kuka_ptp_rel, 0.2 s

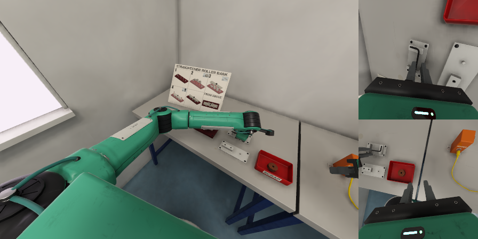R joints 74 87 -67 132 -103 76 41, 479 -398 192, 44 4 -90, 9 -100 0, 30. L joints 72 2 -82 79 -135 79 -28, 668 -138 57, 49 -13 -86, -83 24 -50, 14. Torso joints 643. Base. Camera 132 28 579, 68 27 -68, 37 -93 0

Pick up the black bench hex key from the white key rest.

L: PTP_REL {A1 -0.10, A2 -0.17, A3 -0.07, A4 -0.59, A5 -0.05, A6 -0.38, A7 -0.25}
